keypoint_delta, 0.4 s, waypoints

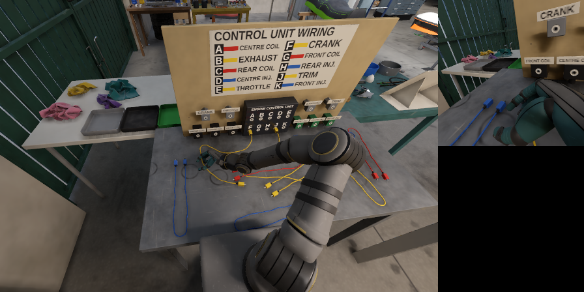R -83 636 447, -79 58 -20, -25 0 97, 19, tips 12 17 104, 13 61 105, 6 37 62. Base. Head -8 49. Camera 705, 0 75 66, 100 0 0

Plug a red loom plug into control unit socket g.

R503500500501499496499499505t500500500i500500500m500500500 B500422500
